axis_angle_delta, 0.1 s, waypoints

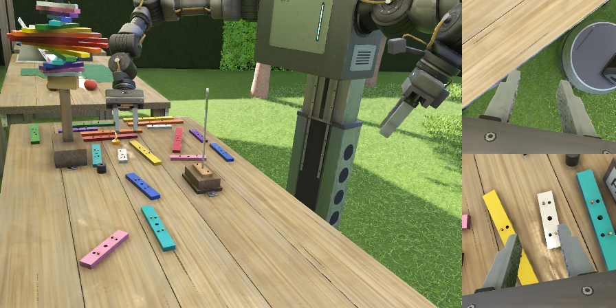R 560 -250 76, 25 60 -76, 92 -39 -1, 42. L 334 424 244, 19 -37 -91, -89 -46 0, 42. Base. Camera 1033 739 427, -63 -69 -36, -76 65 9

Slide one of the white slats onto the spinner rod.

right position: 1.5 0.3 -1.1; rotation: 0.84 -0.49 0.24 1.6
left position: 0.0 0.0 0.0; rotation: -0.61 -0.37 0.70 0.5
base: 0.0 0.0 0.0
